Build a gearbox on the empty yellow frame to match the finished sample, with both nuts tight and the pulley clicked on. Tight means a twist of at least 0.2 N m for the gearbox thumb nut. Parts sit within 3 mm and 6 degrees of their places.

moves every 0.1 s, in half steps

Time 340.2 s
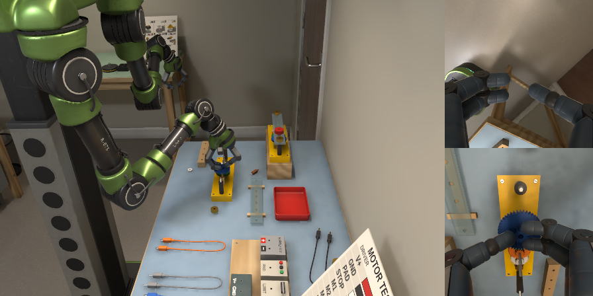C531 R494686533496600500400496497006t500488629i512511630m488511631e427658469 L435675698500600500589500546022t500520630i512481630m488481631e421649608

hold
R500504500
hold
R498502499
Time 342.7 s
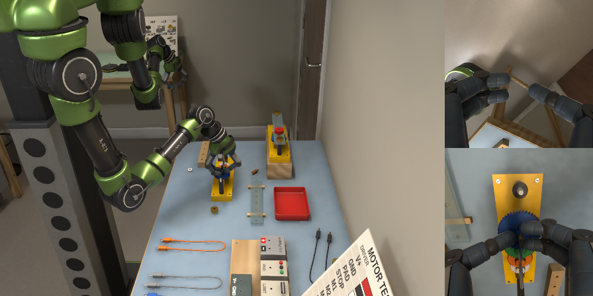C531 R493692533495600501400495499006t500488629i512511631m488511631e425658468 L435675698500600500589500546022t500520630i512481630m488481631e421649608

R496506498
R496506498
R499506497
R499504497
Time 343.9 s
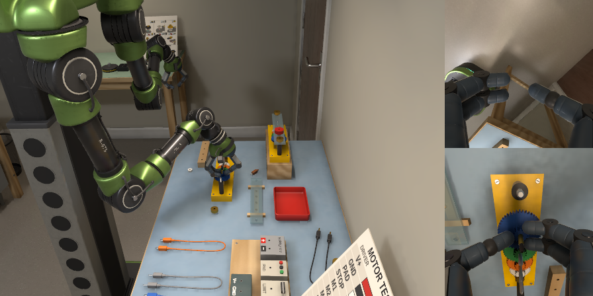C531 R493694533495600501400495499011t500485629i512513631m488513631e425658467 L435675698500600500589500546022t500520630i512481630m488481631e421649608

Rt500495500i500506500m500505500
Ri500504500m500504500
hold
hold
hold
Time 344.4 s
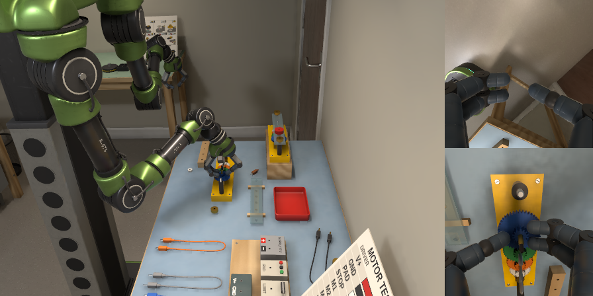C531 R493694533495600501400495499020t500481629i512518631m488518631e425658467 L435675698500600500589500546022t500520630i512481630m488481631e421649608

R499484497
R499466497501500498500
R499440497
R502428495499500497500
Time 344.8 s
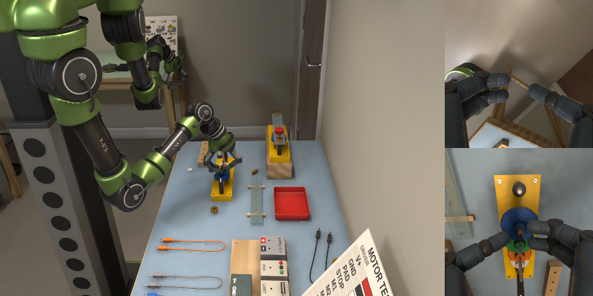C531 R493687533496600502400496499020t500481629i512518631m488518631e426658468 L435675698500600500589500546022t500520630i512481630m488481631e421649608

R523438482499502497500
R547462468499504497500
R565486457498506499500
R572502451498506499500
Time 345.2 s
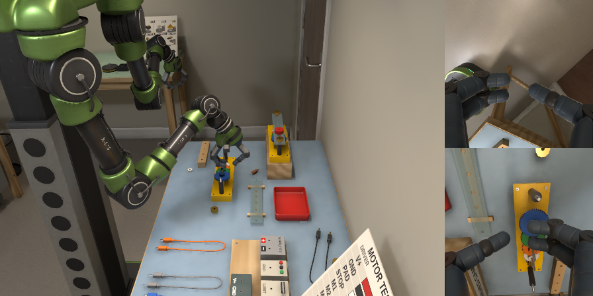C531 R502681528497600501400497501020t500481629i512518631m488518631e429657470 L435675698500600500589500546022t500520630i512481630m488481631e421649608

R576508448499506497500
R576512448499506497500
R572520451500506496500
R564528454
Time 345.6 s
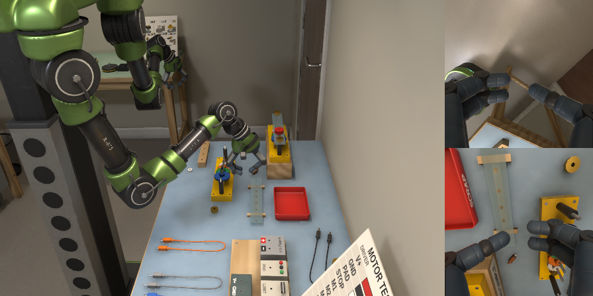C531 R515684519498600501400498504020t500481629i512518631m488518631e434657469 L435675698500600500589500546022t500520630i512481630m488481631e421649608

R549536463500504496500
R535542470
R522538479
R515530487499500497500
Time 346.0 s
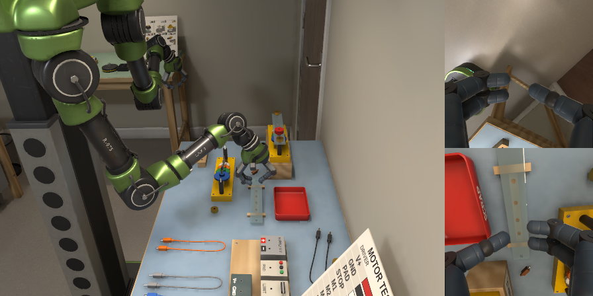C531 R521691515499600500400499506020t500481629i512518631m488518631e435656468 L435675698500600500589500546022t500520630i512481630m488481631e421649608

R508516492
hold
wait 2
Rt500500501m500501500
Rt500493507i500507506m500507506
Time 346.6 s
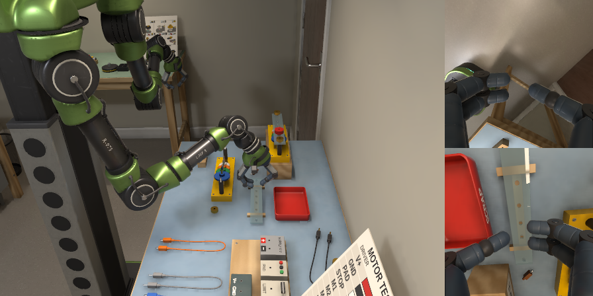C531 R522693514500600500400500506020t500481629i512518631m488518631e435657468 L435675698500600500589500546022t500520630i512481630m488481631e421649608

Rt500476516i500524515m500524515
Rt500457517i500543517m500543517
Rt500456510i500547509m500547509
Ri500533501m500533501
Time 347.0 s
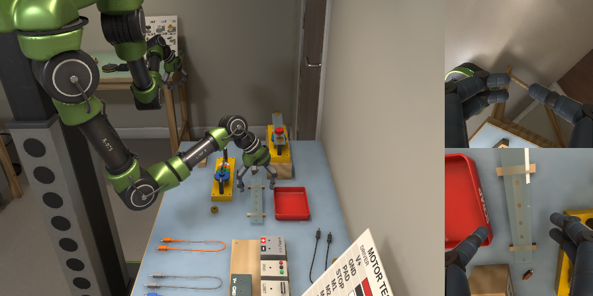C531 R522692514500600500400500506098t500442648i512557649m488557649e435657468 L435675698500600500589500546022t500520630i512481630m488481631e421649608

Rt500483498i500517498m500517498
hold
hold
R498502499t500503500i500496500m500496500
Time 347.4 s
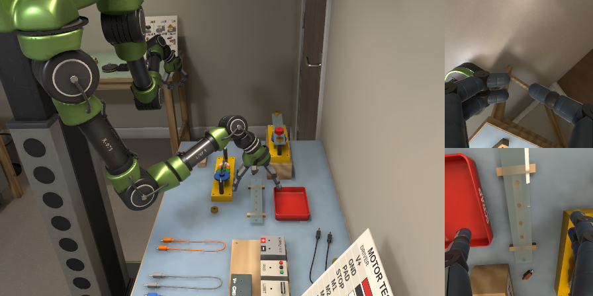C531 R522692514500600500400500506126t500425646i512574647m488575647e435657468 L435675698500600500589500546022t500520630i512481630m488481631e421649608

R498504499t500512500i500488500m500487500
R498508499
R499510497t500509499i500490499m500490499
R501514498t500509499i500490499m500490499
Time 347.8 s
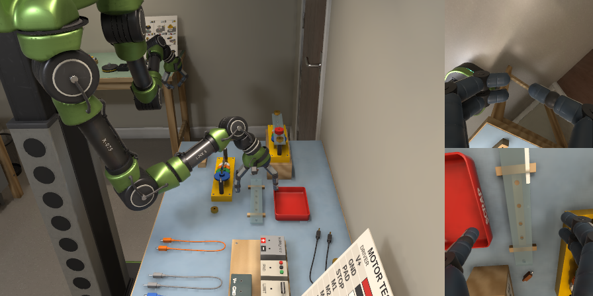C531 R522694514500600500400500506107t500437646i512562647m488561647e435657468 L435675698500600500589500546022t500520630i512481630m488481631e421649608

R500518500t500510499i500490499m500490499
R500522500t500511500i500489500m500489500
R498522499t500511500i500488500m500488500
R497520497t500512500i500487500m500487500
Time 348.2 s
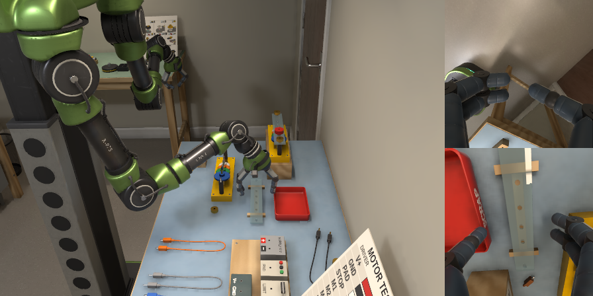C531 R523697514500600500400500506082t500449646i512549647m488548647e434657467 L435675698500600500589500546022t500520630i512481630m488481631e421649608

R497518497t500511500i500488500m500488500
R497512497t500512500i500489500m500490500
Rt500505500i500495500m500495500
Rt500505500i500496500m500496500
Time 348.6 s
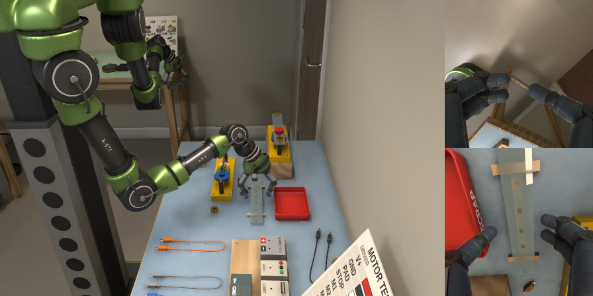C531 R522700514500600500400500506056t500462646i512536647m488536647e434657467 L435675698500600500589500546022t500520630i512481630m488481631e421649608

R498500499m500497500
Rm500499500
Rt500504500i500497500m500497500
R498502499t500501500i500499500m500499500
R496508500m500501500
R496514500m500501500
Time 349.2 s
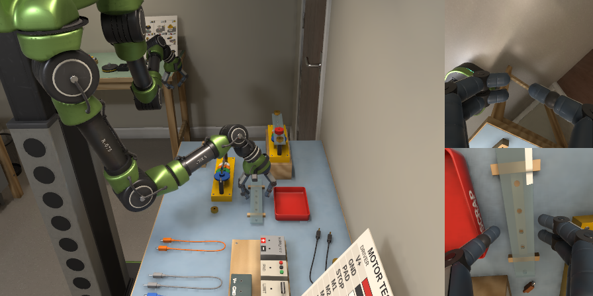C531 R522701514500600500400500506050t500466646i512533647m488533647e434657467 L435675698500600500589500546022t500520630i512481630m488481631e421649608

R496518500
R496518500
R496516500
R498512499
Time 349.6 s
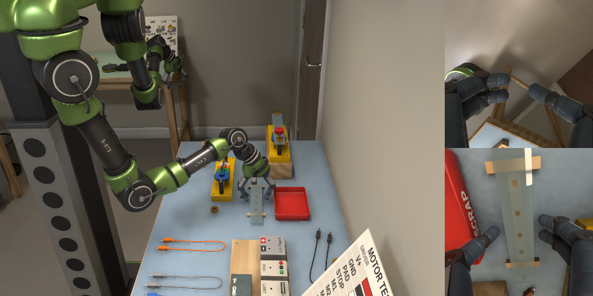C531 R522704514500600500400500506051t500465646i512533647m488534647e433657467 L435675698500600500589500546022t500520630i512481630m488481631e421649608

R498508499
R499506497
hold
hold
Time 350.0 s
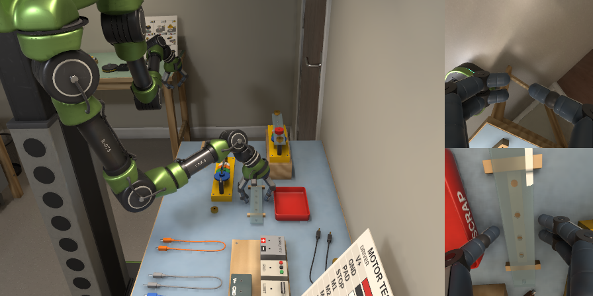C531 R522705514500600500400500506051t500465646i512533647m488534647e433657467 L435675698500600500589500546022t500520630i512481630m488481631e421649608

hold
R498498499t500505500i500496500m500496500
Ri500495500m500495500
Rt500505500i500495500m500495500
Rt500506500i500495500m500495500
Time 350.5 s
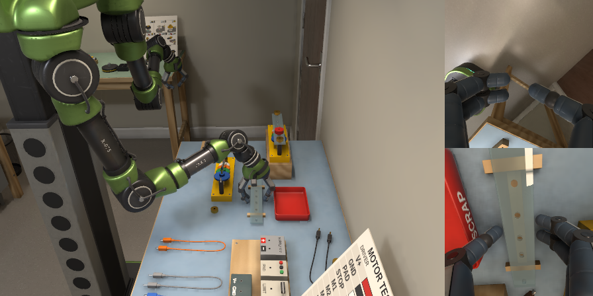C531 R522705514500600500400500506043t500470646i512529647m488530647e433657467 L435675698500600500589500546022t500520630i512481630m488481631e421649608

Rt500506500i500495500m500495500
Rt500506500i500495500m500495500
Rt500502500i500499500m500499500
Rt500505498i500497499m500497499
Rt500508497i500494498m500495498
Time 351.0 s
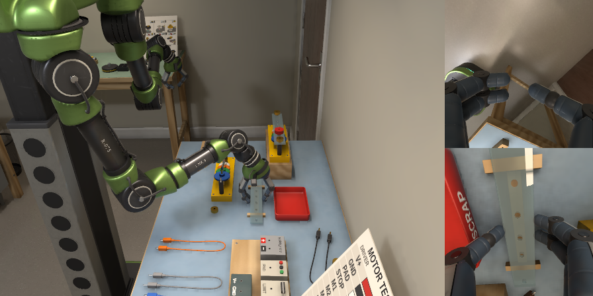C531 R522705514500600500400500506037t500473646i512527647m488527647e433657467 L435675698500600500589500546022t500520630i512481630m488481631e421649608

Rt500509497i500493498m500493498
Ri500492498
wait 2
R496496498
R497492497
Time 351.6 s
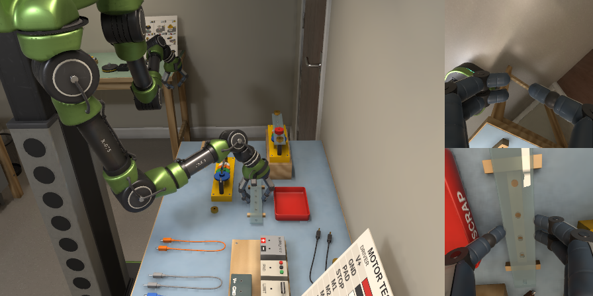C531 R522705514500600500400500506036t500474645i512527647m488527646e433657467 L435675698500600500589500546022t500520630i512481630m488481631e421649608

R499486497
R499482497
R499478497
R499478497
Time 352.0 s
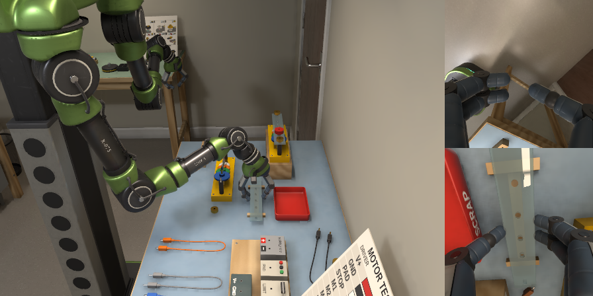C531 R522702514500600500400500506036t500474645i512527647m488527646e433657467 L435675698500600500589500546022t500520630i512481630m488481631e421649608

R499478497
R498480499
R498484499
hold
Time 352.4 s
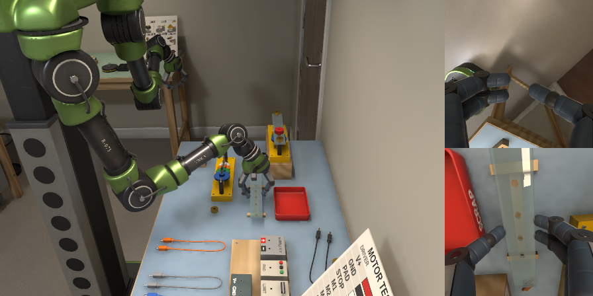C531 R522699514500600500400500506036t500474645i512527647m488527646e433657467 L435675698500600500589500546022t500520630i512481630m488481631e421649608

hold
hold
R496482500
R493464501
R489438504
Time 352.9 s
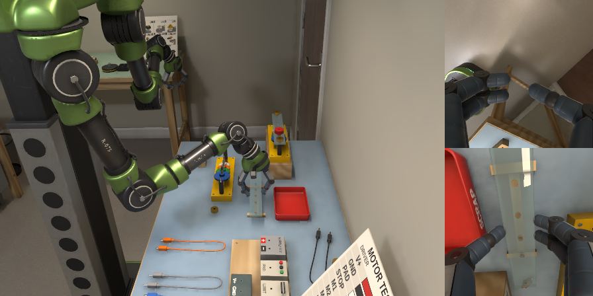C531 R521697514500600500400500506036t500474645i512527647m488527646e434657467 L435675698500600500589500546022t500520630i512481630m488481631e421649608

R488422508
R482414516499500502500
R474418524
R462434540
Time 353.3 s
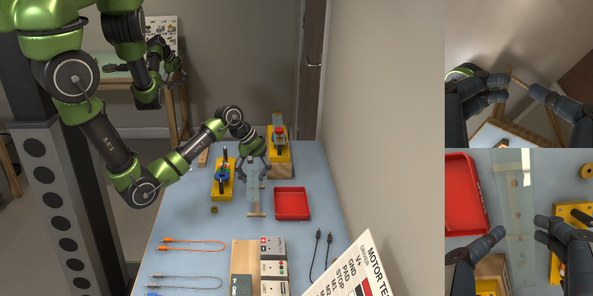C531 R519683517500600500400500506036t500474645i512527647m488527646e435656470 L435675698500600500589500546022t500520630i512481630m488481631e421649608

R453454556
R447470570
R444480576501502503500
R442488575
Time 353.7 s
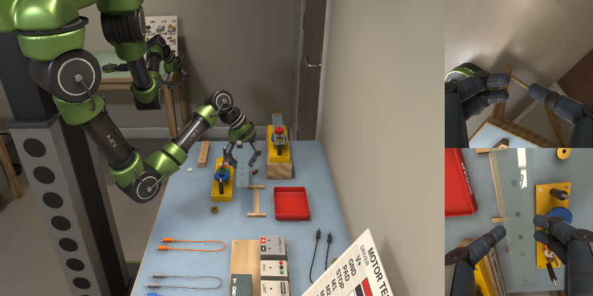C531 R510677528499600500400499506032t500476645i512525646m488526646e436655474 L435675698500600500589500546022t500520630i512481630m488481631e421649608

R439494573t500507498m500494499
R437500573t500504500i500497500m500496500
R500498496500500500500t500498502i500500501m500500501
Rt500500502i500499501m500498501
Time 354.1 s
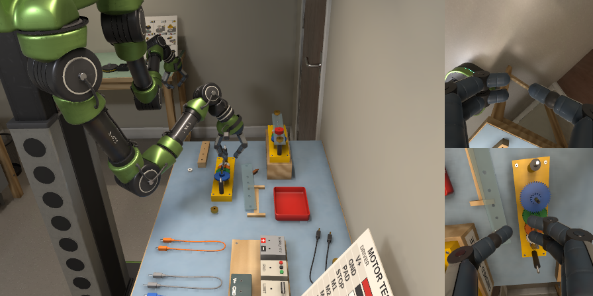C531 R502676539498600500400499506020t500483644i512519645m488520645e435654479 L435675698500600500589500546022t500520630i512481630m488481631e421649608

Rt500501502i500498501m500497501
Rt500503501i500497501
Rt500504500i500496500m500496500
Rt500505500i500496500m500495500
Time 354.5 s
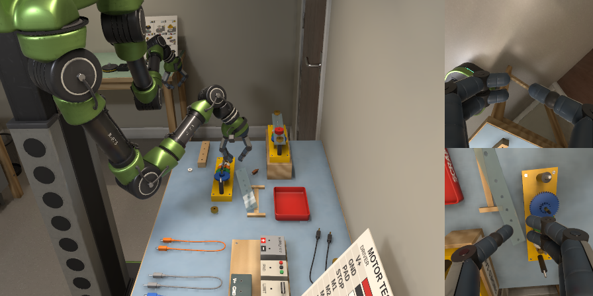C531 R506676534498600500400498507016t500484646i512517646m488517646e435654477 L435675697500600500589500546022t500520630i512481630m488481631e421649608

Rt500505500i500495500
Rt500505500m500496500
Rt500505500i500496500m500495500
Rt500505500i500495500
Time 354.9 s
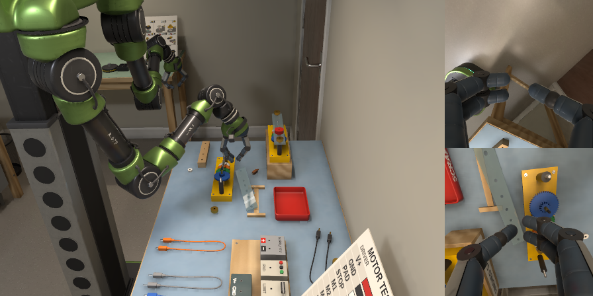C531 R506676534498600500400498507005t500490646i512512646m488512646e435654477 L435675698500600500589500546022t500520630i512481630m488481631e421649608

R499500497t500495500i500502500m500502500
R510500498500498500500t500484500i500512500m500512500
R525502498501494498500t500476500i500521500m500521500
R545504498501492498500t500473500i500526500m500526500
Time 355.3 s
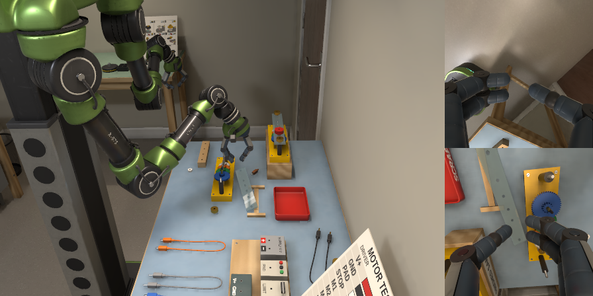C531 R507676534498600500400498505025t500478646i512520647m488520647e436654477 L435675698500600500589500546022t500520630i512481630m488481631e421649608

R559508496501488498500t500478500i500523500m500523500
R565516496500486500500
R563526495501484498500
R549544498503482499500
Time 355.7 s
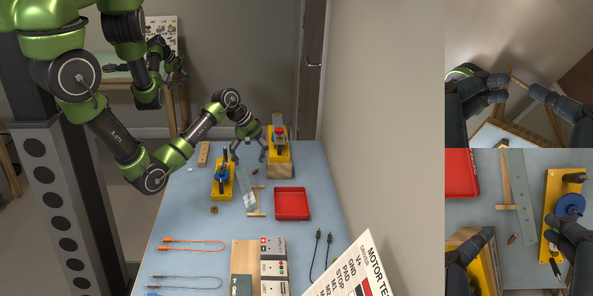C531 R518679534498600499400498497068t500457646i512542647m488542647e441652479 L435675698500600500589500546022t500520630i512481630m488481631e421649608

R532558497503482499500i500501500
R519570497501486498500
R511572496501488498500
R505566498
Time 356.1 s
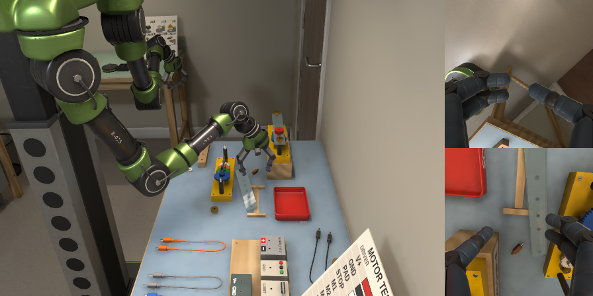C531 R523691534499600500401499488069t500457646i512543647m488543647e442653477 L435675698500600500589500546022t500520630i512481630m488481631e421649608

R501556498
R496542498501498498500
R496530498
R498518499
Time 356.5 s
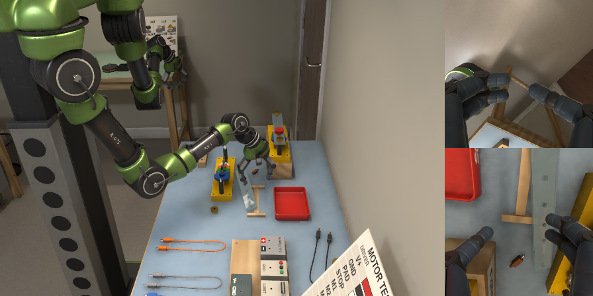C531 R523699534499600500401499486069t500457646i512543647m488543647e440653476 L435675698500600500589500546022t500520630i512481630m488481631e421649608

hold
hold
hold
R497502497
R497506497
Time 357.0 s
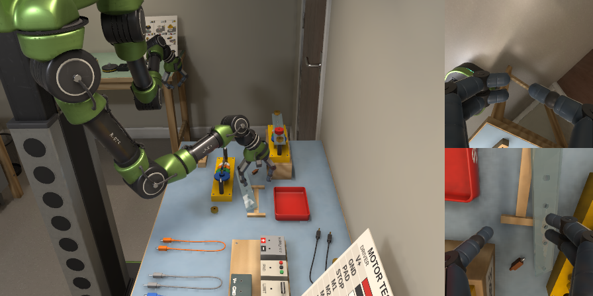C531 R524701534499600500401499486069t500457646i512543647m488543647e440653476 L435675698500600500589500546022t500520630i512481630m488481631e421649608

R498510495
R498510495
R497508497
R499506497
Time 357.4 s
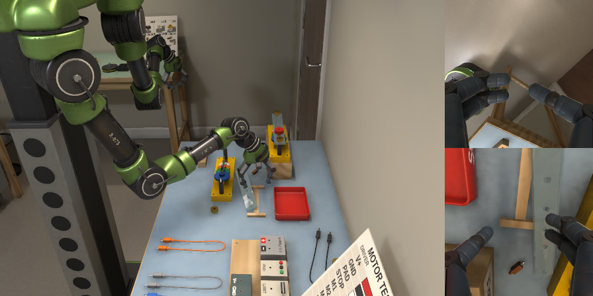C531 R523702533499600500401499486069t500457646i512543647m488543647e440654475 L435675698500600500589500546022t500520630i512481630m488481631e421649608

hold
hold
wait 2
R498500499
R496502498
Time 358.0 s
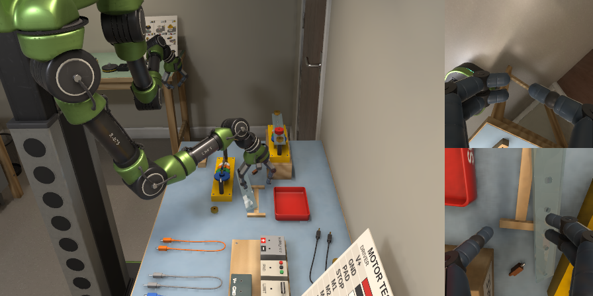C531 R524703533499600500401499486069t500457646i512543647m488543647e440654475 L435675698500600500589500546022t500520630i512481630m488481631e421649608

R496504498
hold
R499504497
hold
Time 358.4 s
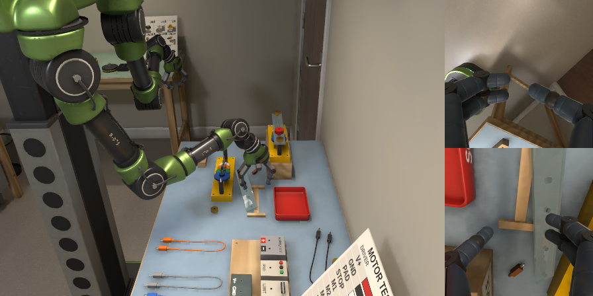C531 R523703533499600500401499486069t500457646i512543647m488543646e440654475 L435675698500600500589500546022t500520630i512481630m488481631e421649608

hold
R498502499501500498500
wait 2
Ri500499500
R501502498m500500501
hold
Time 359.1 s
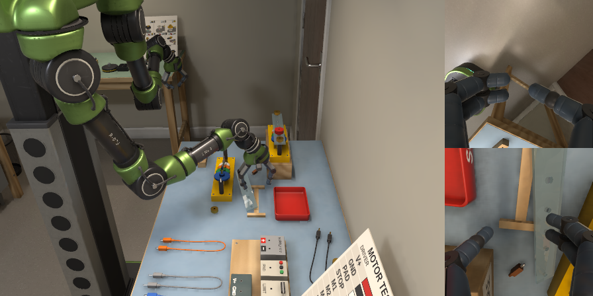C531 R524703534499600501401499486070t500457646i512544646m488544646e440654475 L435675698500600500589500546022t500520630i512481630m488481631e421649608

R503500499
R504500500
R505502498
R505502498i500498500m500498500
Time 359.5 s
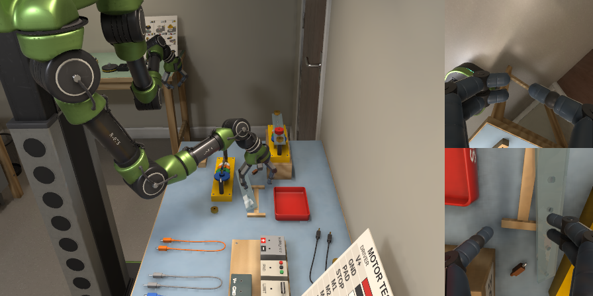C531 R524703534499600501401499486072t500457646i512545646m488546647e441653476 L435675698500600500589500546022t500520630i512481630m488481631e421649608

R505502498m500497500
R505500498m500496500
R505502498i500496501m500495500
R505502498
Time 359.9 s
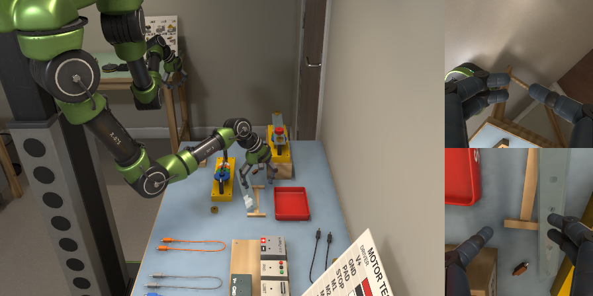C531 R525703534499600501401499486072t500457646i512546647m488546647e441653476 L435675698500600500589500546022t500520630i512481630m488481631e421649608

R505502498i500495501m500494500
R507502499i500494500m500493500
R507502499i500493500
R507502499m500492499
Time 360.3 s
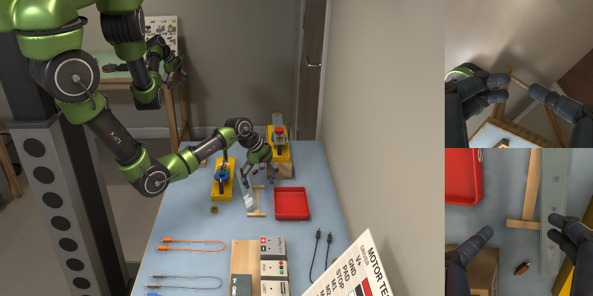C531 R526703534499600500401499486072t500457646i512546647m488546647e442653477 L435675698500600500589500546022t500520630i512481630m488481631e421649608

Ri500492500m500491499
R504502500i500491499
R503502499m500491499
Ri500490499
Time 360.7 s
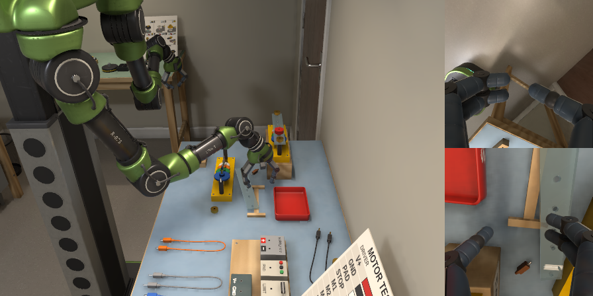C531 R527702534499600501401499486067t500457646i512541646m488540646e443652477 L435675698500600500589500546022t500520630i512481630m488481631e421649608

Rm500494500
hold
Ri500497501m500500501
Ri500499501m500501501
R499498497500500500500i500500501m500502501
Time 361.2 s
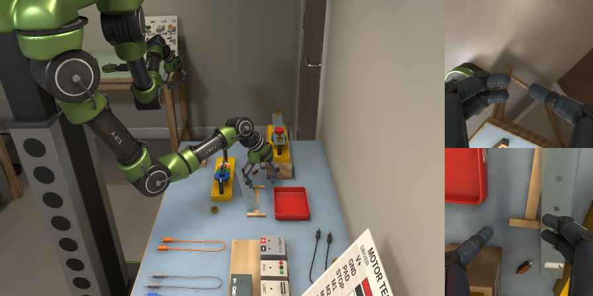C531 R527702534499600501401499486064t500457646i512538646m488537646e443652477 L435675698500600500589500546022t500520630i512481630m488481631e421649608

Ri500501501m500503501
R496498498i500502501m500504501
R496496498501500498500i500503501m500505501
R496492498i500503500
